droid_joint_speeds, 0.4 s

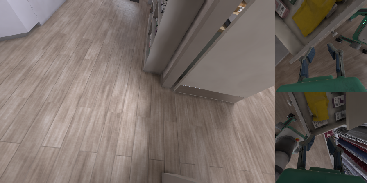R joints 113 -10 52 122 -101 -61 96, 324 -22 324, 31 -15 -94, 53 -79 30, 40. L joints 85 40 46 125 -150 -52 56, 367 209 191, 30 -15 -94, -81 -56 -17, 40. Torso joints 330. Base. Camera -3104 1063 853, -33 -41 -85, -92 36 19

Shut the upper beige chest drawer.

[0.00, 0.00, 0.00, 0.00, 0.00, 0.00, 0.00, 0.66, -0.51, -0.01, 0.23, -0.16, -0.27, -0.12, 0.68, 0.66, 0.000, 0.000, 0.000, 0.000]
